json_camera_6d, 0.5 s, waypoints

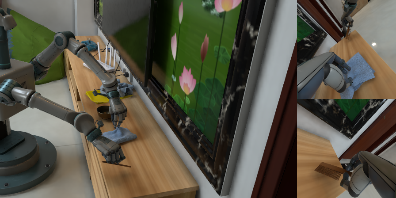R -133 269 1274, 18 94 28, 85 -1 -53, 0, tips 18 36 105, 19 58 104, 7 32 70, -8 29 64, -17 30 57. L -169 129 1604, -4 93 37, -51 -34 79, 18, tips 15 -31 122, 25 -64 123, 6 -63 123, -9 -31 75, -18 -32 66. Camera 1256, 8 -90 -44
{"right": {"position": [-0.133, 0.269, 1.274], "rotation": [0.498, -0.331, 0.802, 0.848, -0.011, -0.530], "gripper": 0.000, "thumb": [0.018, 0.036, 0.105], "index": [0.019, 0.058, 0.104], "middle": [0.007, 0.032, 0.070], "ring": [-0.008, 0.029, 0.064], "little": [-0.017, 0.030, 0.057]}, "left": {"position": [-0.169, 0.129, 1.604], "rotation": [-0.859, 0.151, -0.489, -0.510, -0.337, 0.792], "gripper": 0.018, "thumb": [0.015, -0.031, 0.122], "index": [0.025, -0.064, 0.123], "middle": [0.006, -0.063, 0.123], "ring": [-0.009, -0.031, 0.075], "little": [-0.018, -0.032, 0.066]}}

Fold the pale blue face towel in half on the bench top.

{"right": {"position": [-0.133, 0.269, 1.274], "rotation": [0.498, -0.331, 0.802, 0.848, -0.010, -0.530], "gripper": 0.000, "thumb": [0.017, 0.040, 0.100], "index": [0.021, 0.051, 0.100], "middle": [0.007, 0.032, 0.071], "ring": [-0.008, 0.029, 0.063], "little": [-0.016, 0.031, 0.058]}, "left": {"position": [-0.173, 0.142, 1.621], "rotation": [-0.859, 0.152, -0.489, -0.509, -0.351, 0.786], "gripper": 0.037, "thumb": [0.015, -0.021, 0.122], "index": [0.024, -0.073, 0.123], "middle": [0.006, -0.073, 0.123], "ring": [-0.009, -0.031, 0.077], "little": [-0.018, -0.032, 0.070]}}
